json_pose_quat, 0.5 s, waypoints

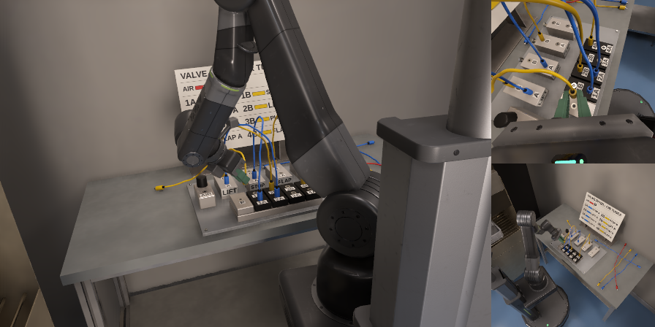R 437 165 112, 35 -52 -78, -83 -56 0, 14. Base. Camera -451 244 523, 92 -9 -38, -13 -99 -7
{"arm": {"position": [0.437, 0.165, 0.112], "rotation": [0.156, 0.833, -0.444, 0.292], "gripper": 0.014}, "base": [0.000, 0.000, 0.000]}

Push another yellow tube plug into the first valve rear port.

{"arm": {"position": [0.452, 0.140, 0.091], "rotation": [0.173, 0.815, -0.462, 0.304], "gripper": 0.000}}
